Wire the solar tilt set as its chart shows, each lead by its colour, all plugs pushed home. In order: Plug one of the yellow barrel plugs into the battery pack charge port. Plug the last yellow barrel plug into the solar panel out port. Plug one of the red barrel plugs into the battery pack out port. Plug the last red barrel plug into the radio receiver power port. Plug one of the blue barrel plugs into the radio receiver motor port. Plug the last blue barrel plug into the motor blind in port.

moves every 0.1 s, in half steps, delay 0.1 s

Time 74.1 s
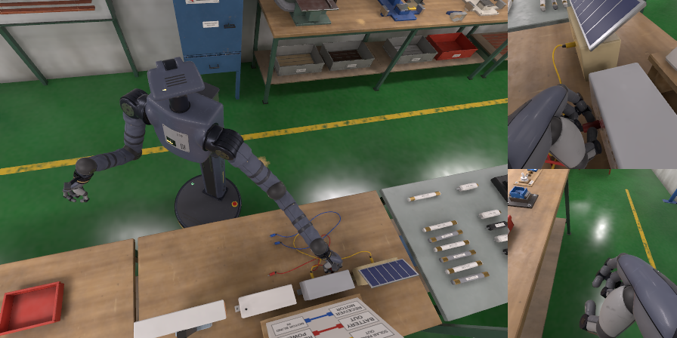C561 R329782350509590457401514508012t517529606i518566608m506544574r490540566l478539560e366790426 L625816286502586448405486472000t516465606i519443609m506455563r489457556l478458551e552768369

L501496498
L498496499
L499496497
R499500497 L501496498
hold
Li504520485
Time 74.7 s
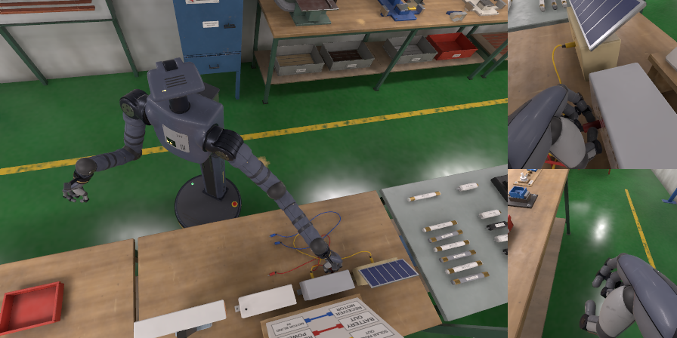C561 R328782350509590457401514509012t517529606i518566608m506544574r490540566l478539560e366790426 L625816286502585448405486472000t516465606i519444609m506455563r489457556l478458551e552768370

Lt503486492i503514490m500500502r500501501l500501501
L500496496t502497498i500501496m500501507r500501504l501503503
Lt501506500i499492498m500500508r501502508l501502507
L501492498t501507501i499490499m500501508
L500486504t501508501i499491500m500500505l500500504
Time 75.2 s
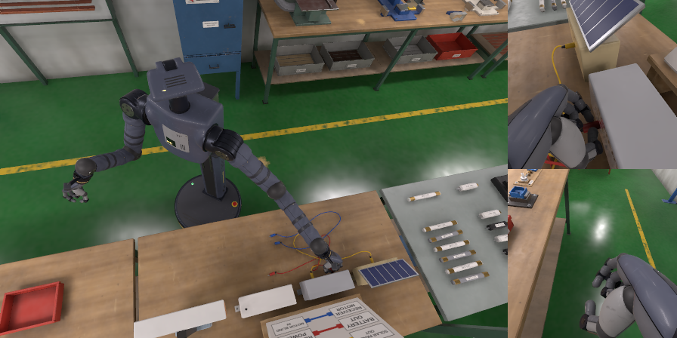C561 R328782350509590457401514509012t517529606i518566608m506544574r490540566l478539560e366790426 L625816286502585448405486472004t517467606i518440607m506456570r490459562l479461556e552768370

L499482511t500504500i499496500r500500502l500500502
L499488511t500501499r500500502
Lt500499500i500501501m500500501l500500501
hold
Li500501500
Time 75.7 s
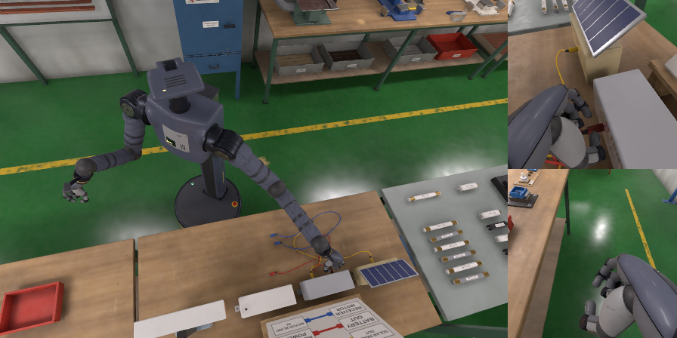C561 R328782350509590457401514508012t517529606i518566608m506544574r490540566l478539560e366790426 L625813287502585448405486472012t517472606i517434608m506456574r490460566l479461559e553768372

L499498502
L495484515
L489468533
L482452553500504500500
L472444566500508500500e503510580
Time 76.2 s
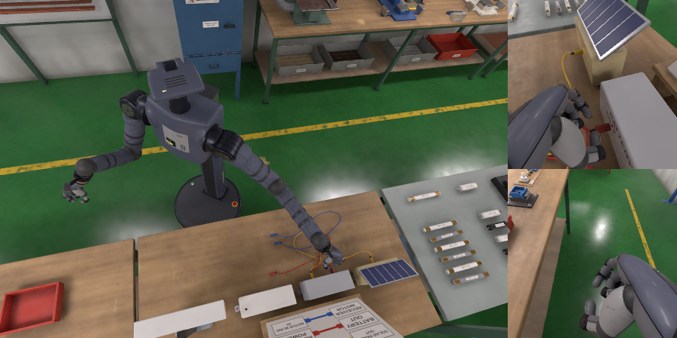C561 R329782350509590457401514509012t517529606i518566608m506544574r490540566l478539560e366790426 L623809292502585448405486473012t518472607i517434607m507457574r490460566l478461559e553770376

L451454559501522498500
L431470545502534496500
L418484535503540495500
L415490527501542494500e484508578
L414492524500542496500e488500574
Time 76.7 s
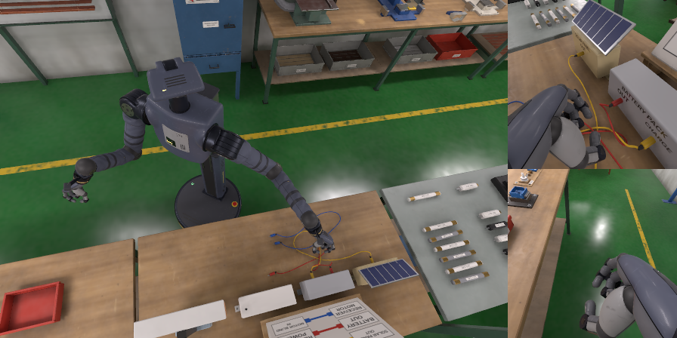C561 R329782350509590457401514509012t517529606i518566608m506544574r490540566l478539560e366790426 L607799305493586449401490497012t518472607i517434607m507457574r490460566l478461559e551773398

L415492522502542496500
L417492523502544496500
R500500500 L414494524502544496500
L414492524500542496500
L414492524500542496500e496476557
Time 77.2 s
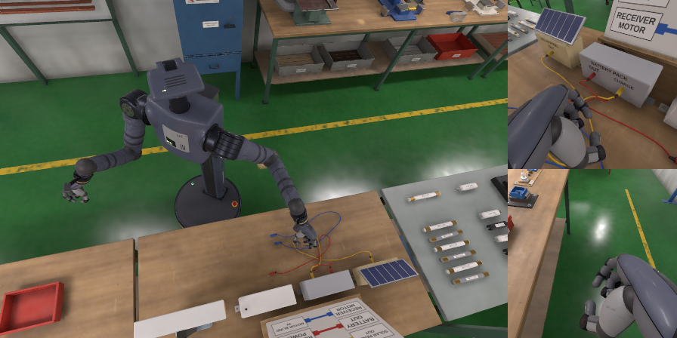C561 R329782350509590457401514509012t517529606i518566608m506544574r490540566l478539560e366790426 L584797312478587456406494535012t518472607i517434607m507457574r490460566l478461559e547772416

L419492522500540496500
L429494520501536498500
L444496516501528498500
L461498513501520498500
L480498506500512500500
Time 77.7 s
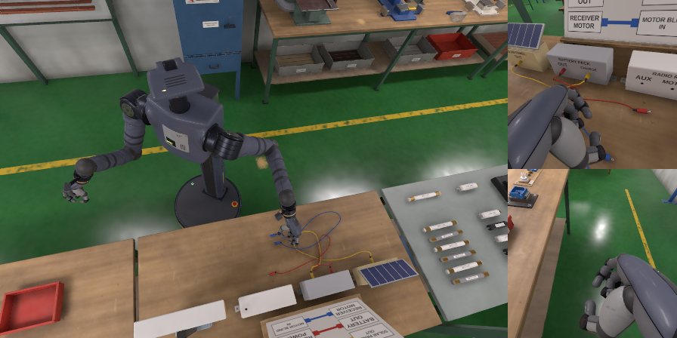C561 R329782350509590457401514509012t517529606i518566608m506544574r490540566l478539560e366790426 L565796318470589465421497561012t518472607i517434607m507457574r490460566l478461559e546767428

hold
L500500500
hold
B500500499
B500500491
B500500478
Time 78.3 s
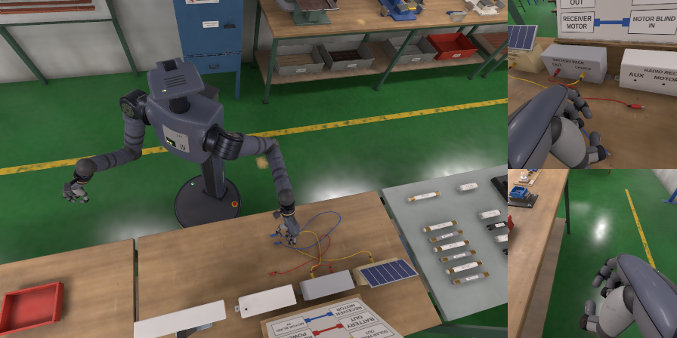C561 R329782350509590457401514509012t517529606i518566608m506544574r490540566l478539560e366790426 L563795318468588466423497564012t518472607i517434607m507457574r490460566l478461559e546766429

R499500502 B500500462
L498500499 B500500449
R497500503 L496498499 B500500438
B500500431
L498500499 B500500428
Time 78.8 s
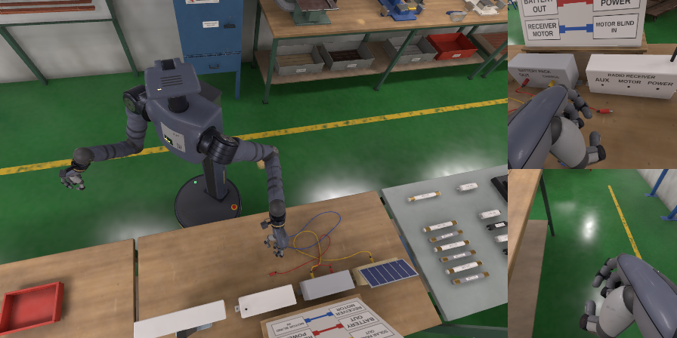C561 R318782369503590456404514523012t517529606i518566608m506544574r490540566l478539560e366790439 L545795303463588471434497575012t518472607i517434607m507457574r490460566l478461559e545766415

B500500429
L500500500 B500500433
B500500440
B500500451
B500500465
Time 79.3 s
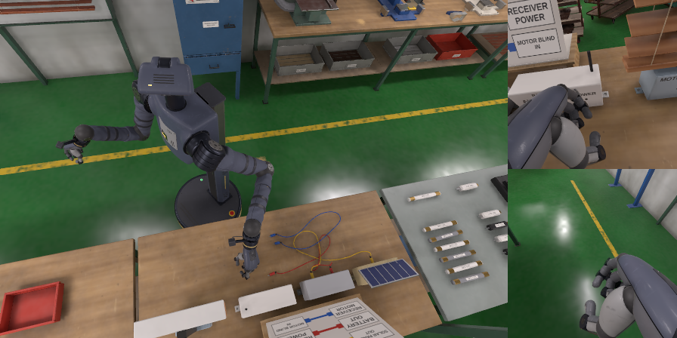C561 R306782405491590457413514547012t517529606i518566608m506544574r490540566l478539560e371790460 L509795283457588481455497589012t518472607i517434607m507457574r490460566l478461559e538766392

R502500498 L502500500 B500500480
L504500500 B497500494
R502500496 L506500502 B487500500
B477500502
R506496506 L506498506 B475500501
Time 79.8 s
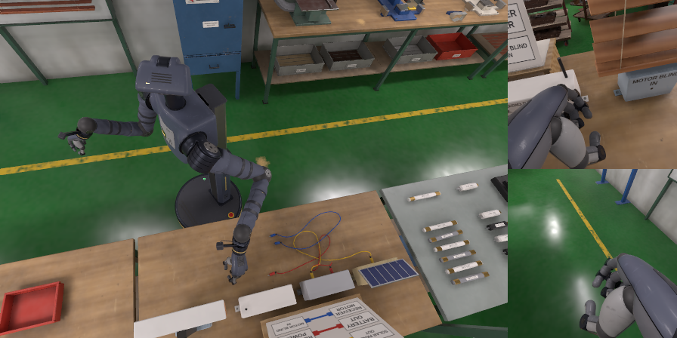C561 R306783415489590458416514553012t517529606i518566608m506544574r490540566l478539560e375790467 L500796280457589485461497592012t518472607i517434607m507457574r490460566l478461559e537766388

B485500501
B495500507
B500500520
B501500536
R502498498 L504500500 B501500551
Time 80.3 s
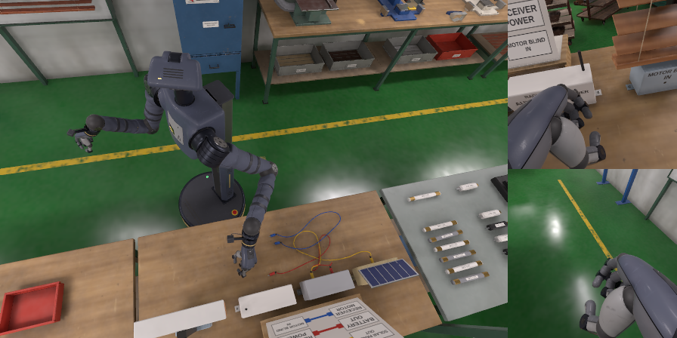C561 R312782417489590457415514550012t517529606i518566608m506544574r490540566l478539560e379790469 L510795287457588483459497591012t518472607i517434607m507457574r490460566l478461559e543766394

R508494502 B500500562
R506496500 L508500504 B499500569
B500500570
L498500500500498500500 B500500567
B500500560
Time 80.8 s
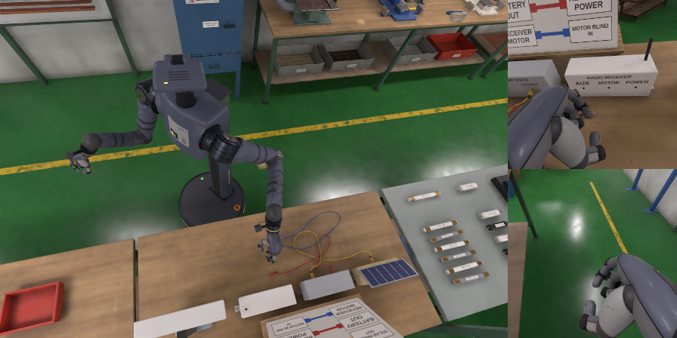C561 R321782384499590456406514530012t517529606i518566608m506544574r490540566l478539560e374790450 L543795302461588474439497579012t518472607i517434607m507457574r490460566l478461559e551766415

B500500550
L500500500 B500500537
R499500502 B500500520
hold
R495502502 L494498498500502500500
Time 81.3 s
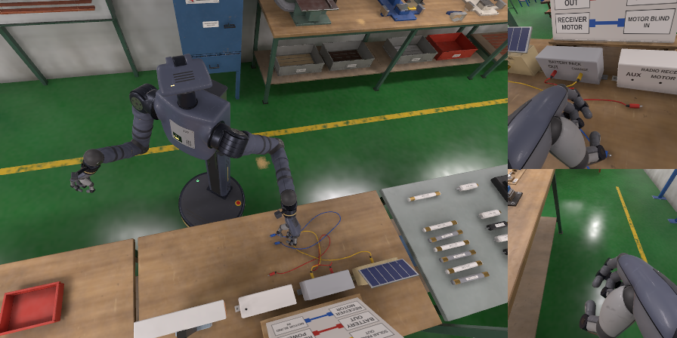C561 R332782362506590456402514514012t517529606i518566608m506544574r490540566l478539560e373790436 L564796318466588467427497568012t518472607i517434607m507457574r490460566l478461559e553766430

hold
hold
R502498501
hold
hold
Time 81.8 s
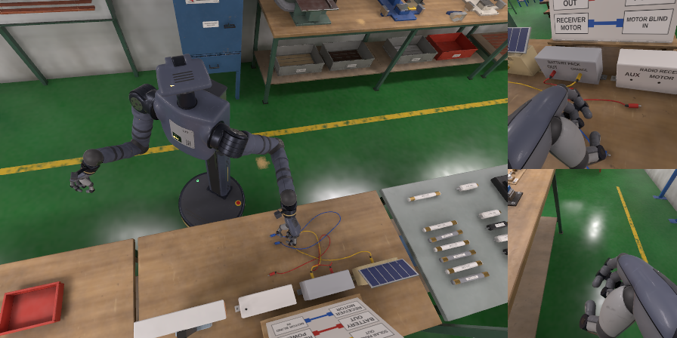C561 R331782363507590456402514514012t517529606i518566608m506544574r490540566l478539560e373790436 L564795318466588468427497569012t518472607i517434607m507457574r490460566l478461559e553766430

hold
L503508486501506498500
L509520471501516498500
L514530452499524497500
L517536440500530496500
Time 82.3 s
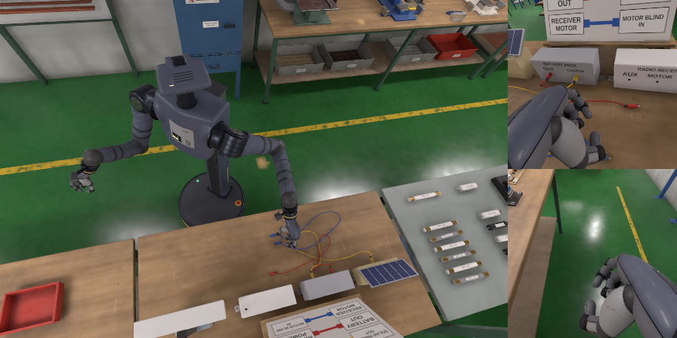C561 R331782363507590456402514514012t517529606i518566608m506544574r490540566l478539560e373790436 L564797315465589470431497572012t518472607i517434607m507457574r490460566l478461559e555765427

L518540432500534494500
L516542431500534494500
L511546438500530496500
L505550448500524496500
L496546466499516497500
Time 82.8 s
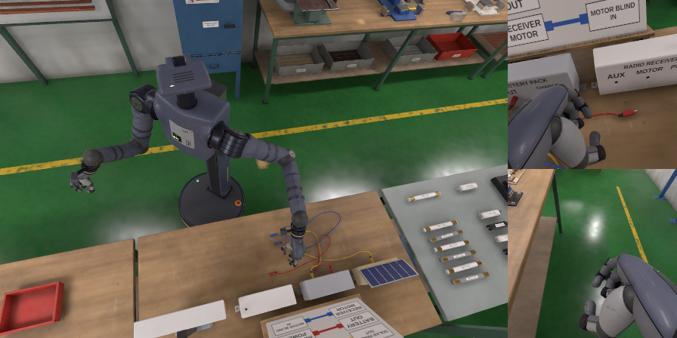C561 R331782362507590456402514514012t517529606i518566608m506544574r490540566l478539560e373790436 L568809298461590481455499589012t518472607i517434607m507457574r490460566l478461559e565761409

L489536483
L491520494
hold
hold
hold
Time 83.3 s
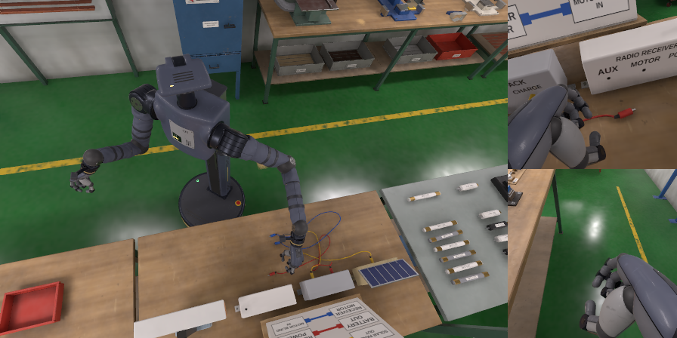C561 R331782363507590456402514514012t517529606i518566608m506544574r490540566l478539560e373790436 L567816293461591484462500592012t518472607i517434607m507457574r490460566l478461559e565763402

hold
hold
L499498502
L501498503
hold
hold
